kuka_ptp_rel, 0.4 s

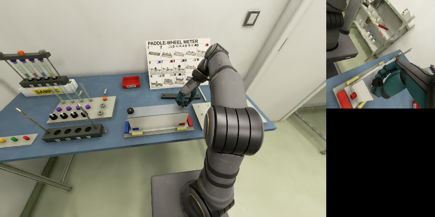R joints -22 10 -41 87 37 107 -123, 387 6 152, 0 0 -100, -30 95 0, 22, tips 12 20 104, 20 54 106, 6 57 105. Torso joints 407. Base. Head -7 47. Camera 19 149 529, 68 -8 -73, -12 -99 0

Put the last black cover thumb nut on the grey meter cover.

PTP_REL {A1 -0.03, A2 -0.10, A3 0.19, A4 1.78, A5 -0.30, A6 -1.50, A7 -0.87}
GRIP(4.2)
SET_thumb({thumb_x 1.2, thumb_y 0.3, thumb_z 1.0})
